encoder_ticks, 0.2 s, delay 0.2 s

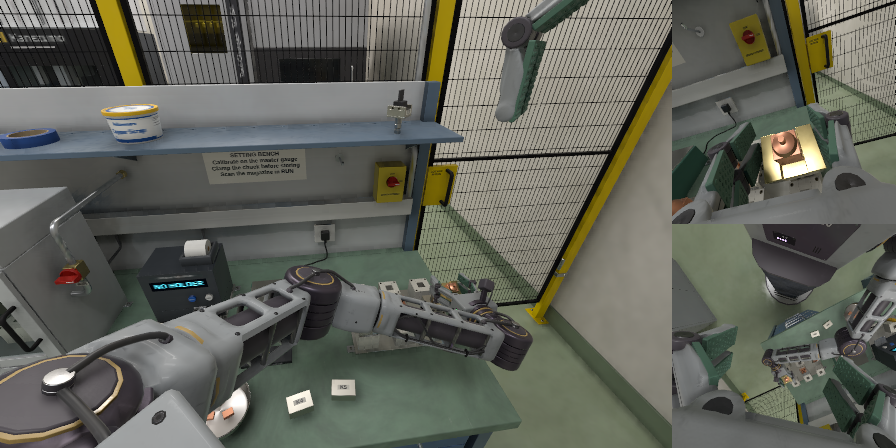R joints 137 17 -81 86 -43 112 -98, 352 27 711, 0 0 -100, 0 100 0, 112. L joints 65 16 -90 71 -5 -98 -72, 750 173 200, 69 69 -24, 71 -71 0, 69. Torso joints 504. Camera 102 56 753, 67 52 -52, 61 -79 0
3609,2244,1128,3030,1554,3317,935,112,2784,2227,1020,2850,1994,928,1225,69,504

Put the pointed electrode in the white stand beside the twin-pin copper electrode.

3606,2242,1125,3024,1551,3318,931,112,2767,2203,998,2787,1993,965,1255,59,505
